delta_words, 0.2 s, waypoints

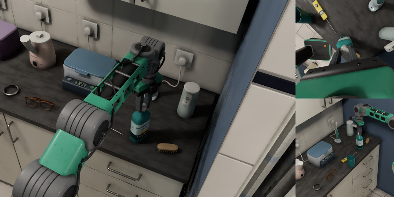R 75 834 802, 0 100 0, 75 0 66, 28. Camera 1026, 8 70 71, 99 -11 0

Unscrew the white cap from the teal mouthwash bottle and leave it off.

R down 7 ccw 9 close 28
